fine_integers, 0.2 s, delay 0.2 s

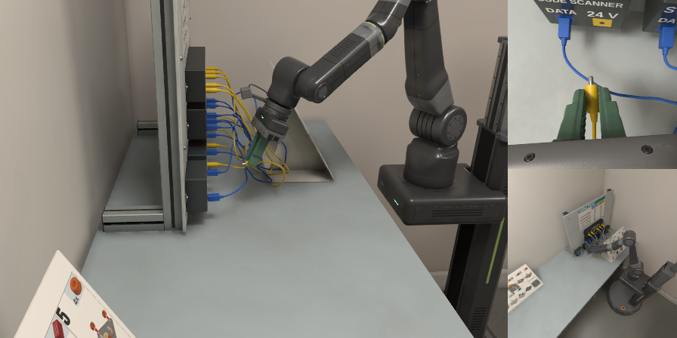R 609 192 141, 42 9 -90, 19 -98 -1, 12. Base. Camera 714 1318 613, -9 -91 -40, -100 9 2
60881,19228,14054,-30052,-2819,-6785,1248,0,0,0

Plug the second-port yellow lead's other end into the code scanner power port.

67912,19386,8134,-30670,-55,-6973,48,25,5,-1
